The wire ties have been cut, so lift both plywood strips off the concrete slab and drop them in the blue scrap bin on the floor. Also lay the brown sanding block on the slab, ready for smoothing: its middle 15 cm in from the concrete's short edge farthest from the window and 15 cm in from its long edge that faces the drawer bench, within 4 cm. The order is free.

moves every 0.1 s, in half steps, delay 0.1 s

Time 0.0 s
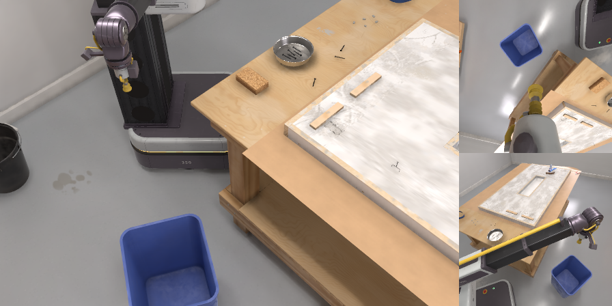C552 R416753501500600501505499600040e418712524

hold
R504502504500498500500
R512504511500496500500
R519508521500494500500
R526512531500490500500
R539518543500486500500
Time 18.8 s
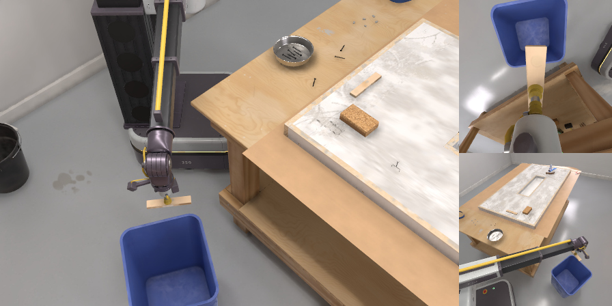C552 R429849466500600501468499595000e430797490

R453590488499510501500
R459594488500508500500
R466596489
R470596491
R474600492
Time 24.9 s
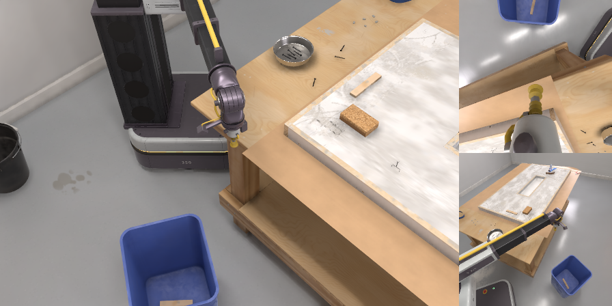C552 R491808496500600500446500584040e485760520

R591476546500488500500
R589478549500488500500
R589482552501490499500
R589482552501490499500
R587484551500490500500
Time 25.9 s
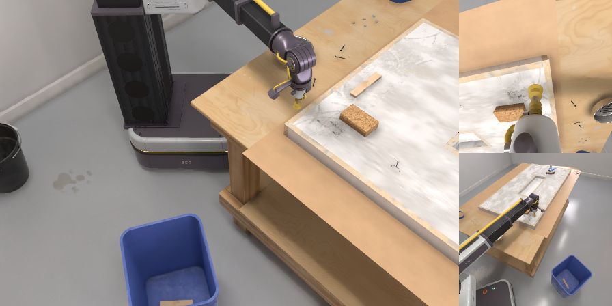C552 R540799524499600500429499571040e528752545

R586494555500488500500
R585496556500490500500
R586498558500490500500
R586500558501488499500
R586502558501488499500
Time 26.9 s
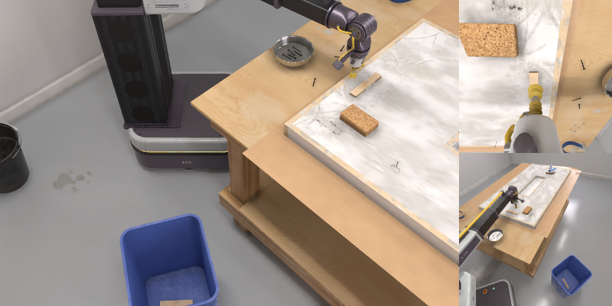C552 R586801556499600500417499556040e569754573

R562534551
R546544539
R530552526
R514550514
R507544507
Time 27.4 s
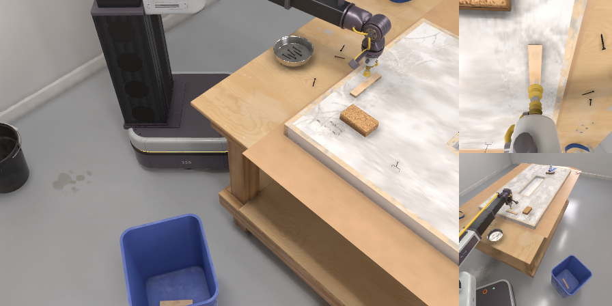C552 R597813566499600501417499556040e579765581

R503532503
R501520501
R500510500
hold
hold
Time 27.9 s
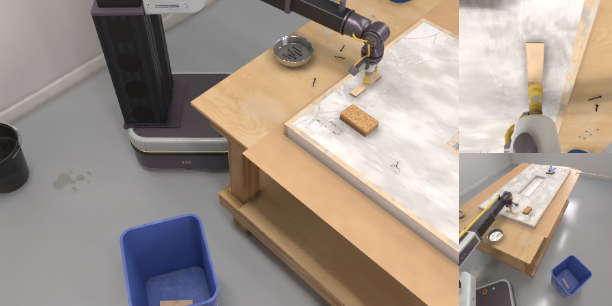C552 R598818566500600501417499556040e579769581

hold
R500502500
R499508499
R499510499
R500510500
R501510501500500500460
R500510500
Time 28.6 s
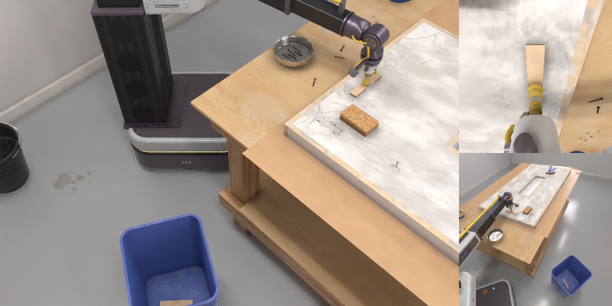C552 R598820566500600501417499556040e579772581

R500508500
R500506500
R500506500
R500506500
R500506500
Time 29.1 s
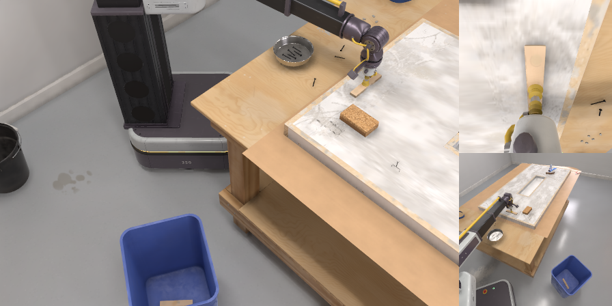C552 R598822566500600501417499556000e579773581

R500500500
hold
hold
hold
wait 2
R500492500
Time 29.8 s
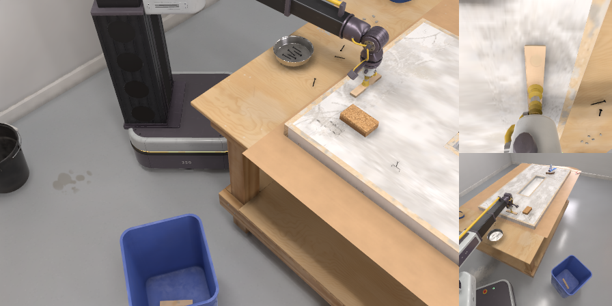C552 R598822566500600501417499556000e579773581

R499482499
R496470499
R494458497
R487448490
R476442479
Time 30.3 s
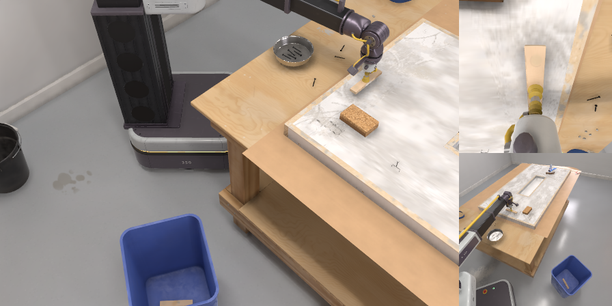C552 R597815565500600501417499556000e577765580

R460442464
R444450452
R428462442499502501500
R418474438499506501500
R415484438500510500500
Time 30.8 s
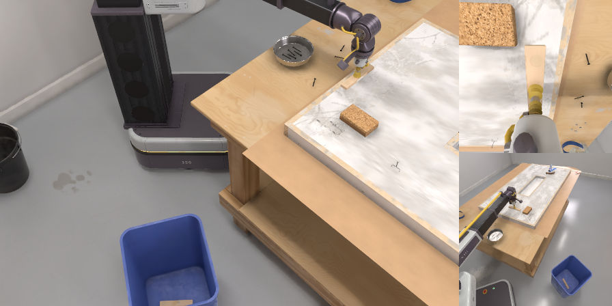C552 R582802553499600500418499557000e563754569

R414490439500512500500
R414494439500510500500
R414498439500510500500
R414500439499512501500
R413500441499512501500
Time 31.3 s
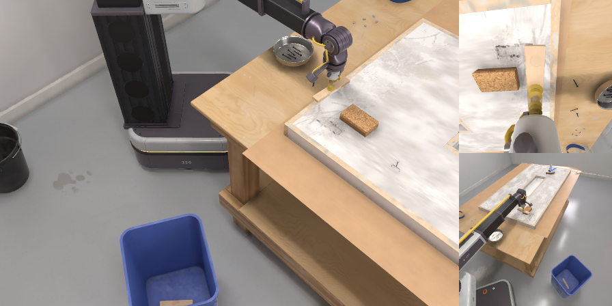C552 R558800537500600501424499565000e542753554

R411502439500512500500
R411504439500512500500
R408504440499510501500
R407506441499510501500
R411508442500512500500
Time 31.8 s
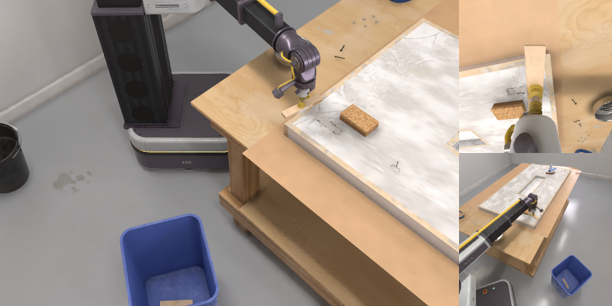C552 R533801520500600500431499573000e520754540

R411512442500512500500
R408514445500512500500
R406516448500512500500
R407518449499510501500
R410518449499510501500
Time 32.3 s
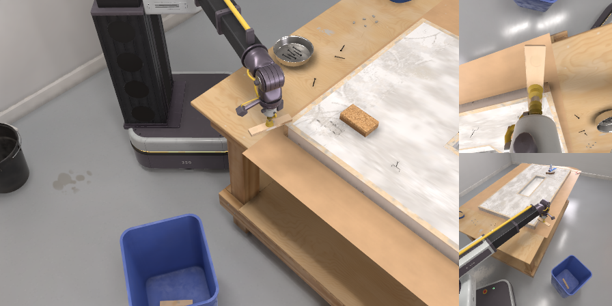C552 R508804505500600501440499580000e497758527

R409520451500512500500
R409520451500512500500
R409524451500512500500
R409528451499512501500
R407532452499510501500
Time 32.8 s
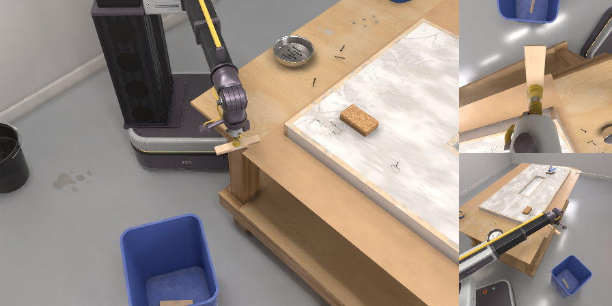C552 R483810492500600501449500586000e476763514

R406536454500510500500
R410540455500512500500
R414544456500512500500
R416550458501512501500
R416552461501512501500
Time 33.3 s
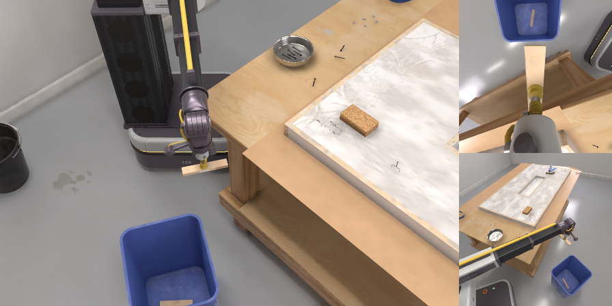C552 R458821479500600501458499591000e454774502

R417556465499510501500
R420560468499510501500
R423566468500512500500
R427574469500512500500
R434580476500510500500
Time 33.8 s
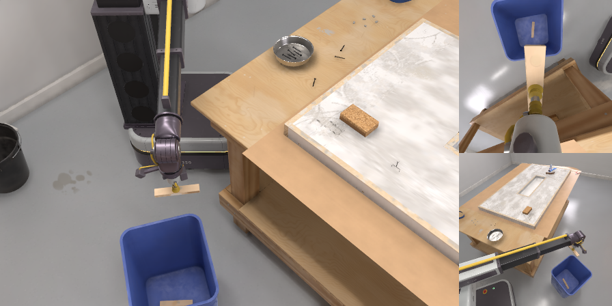C552 R436838470500600501469499595000e435789493

R442586480499510501500
R449592481
R454596484
R462600485
R471598486
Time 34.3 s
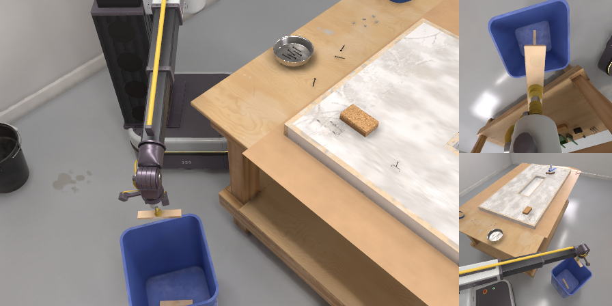C552 R422863464500600501474499596000e423812488

R477602492
R480604495
R486602497
R491604497
R494602497
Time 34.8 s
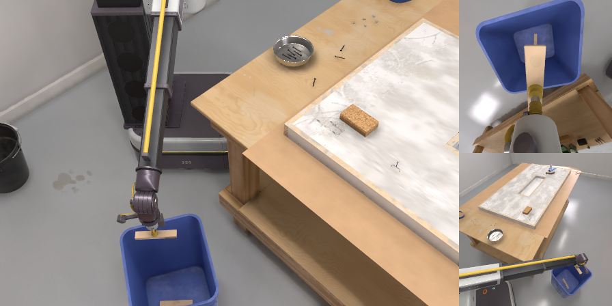C552 R416892463500600501474499596000e419838485

R494600497
R496588499
R499574501
R500558503
R500546503
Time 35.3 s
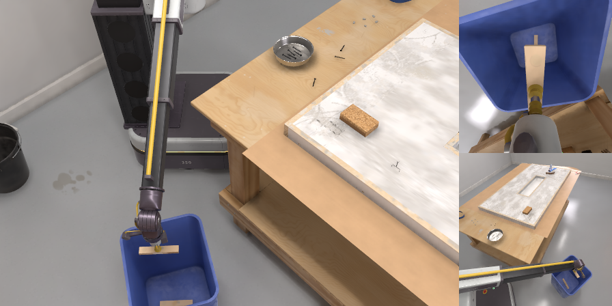C552 R415916462499600500474499596000e418859484

R497532500
R497522500
R499512501
hold
hold
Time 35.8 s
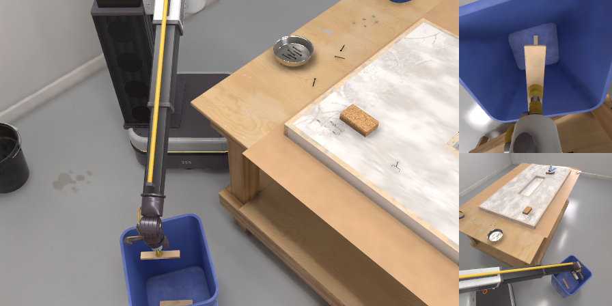C552 R415922463499600500474500596000e417864484

R500500500501500499530
hold
R500500500500500500500
hold
hold
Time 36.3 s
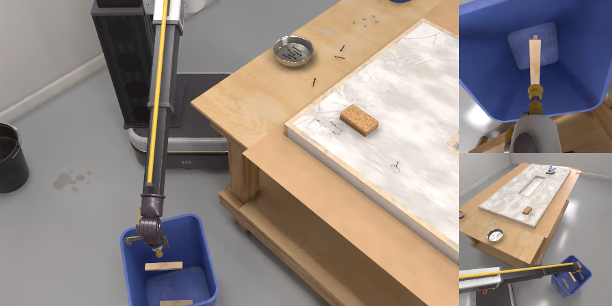C552 R415922463500600501474499596040e417864484

hold
R500498500
R500490500
R500480500
R500468500
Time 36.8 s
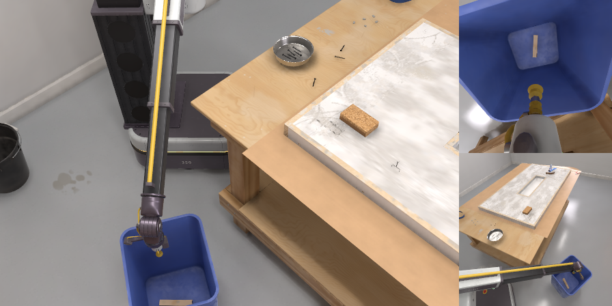C552 R415921463500600501474499596040e417862484

R499454501
R500438500
R499424499
R499412499
R499402499
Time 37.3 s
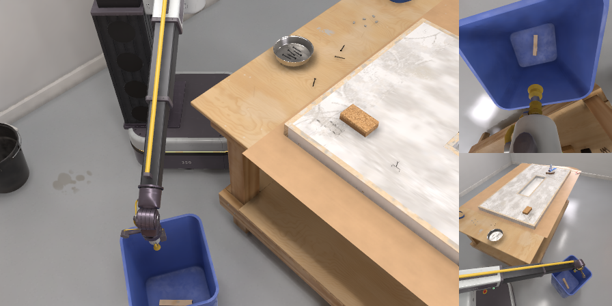C552 R415905462500600501474499596040e417845485

R500400500
R499400501
R500410500
R500420500
R501434501
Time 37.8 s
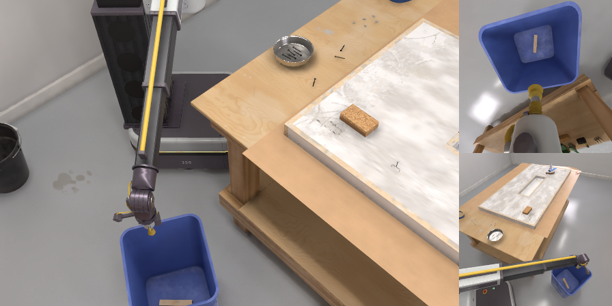C552 R414879462500600501474499596040e417822486

R500446503
R499460499
R499474499
hold
R500496500
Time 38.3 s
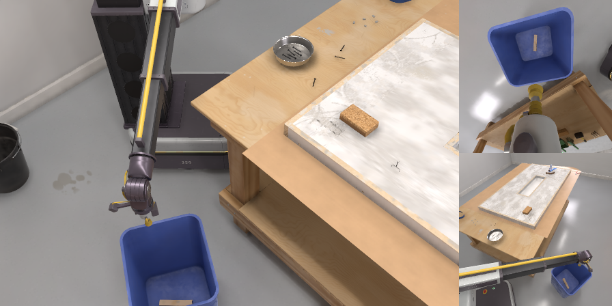C552 R414867463500600501474499596040e417814486

hold
hold
hold
hold
hold
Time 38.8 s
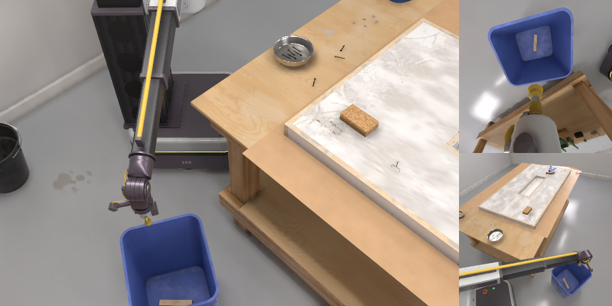C552 R414867463500600501474499596040e417813486

hold
hold
hold
hold
hold
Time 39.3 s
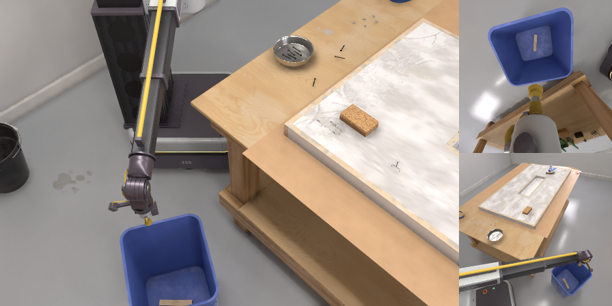C552 R414867463500600501474499596040e417813486

done
